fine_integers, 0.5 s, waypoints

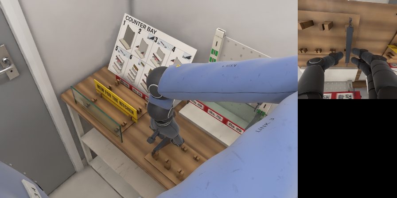R 625 -8 87, 30 4 -95, 4 100 6, 22, tips 0 -23 176, 15 21 178, -15 21 178. Camera 152 -312 934, 50 43 -75, 65 -76 0
62526,-834,8705,757,28406,721,2170,0,-2296,17650,1517,2117,17813,-1517,2131,17844

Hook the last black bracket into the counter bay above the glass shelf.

62643,-914,6408,755,28375,735,2172,0,-2308,17648,1517,2128,17808,-1517,2119,17849
